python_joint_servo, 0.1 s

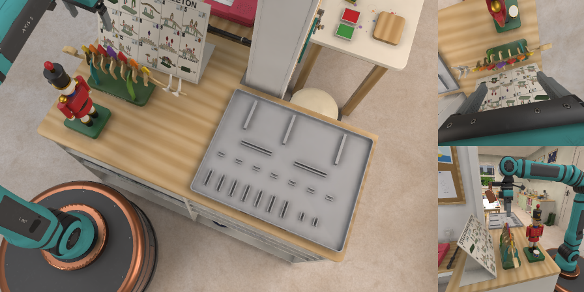R joints -2 -1 88 0 92 4, 649 26 342, 1 1 -100, 3 100 1, 105. Base. Camera 159 -574 1146, 32 13 -94, 39 -92 1
arm.servo_j([-0.041, -0.010, 1.530, 0.008, 1.613, 0.076])
arm.gripper.move(0.105)
base.move(0.000, 0.000, 0.000)

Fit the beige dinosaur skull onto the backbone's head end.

arm.servo_j([-0.033, -0.008, 1.526, 0.007, 1.618, 0.022])
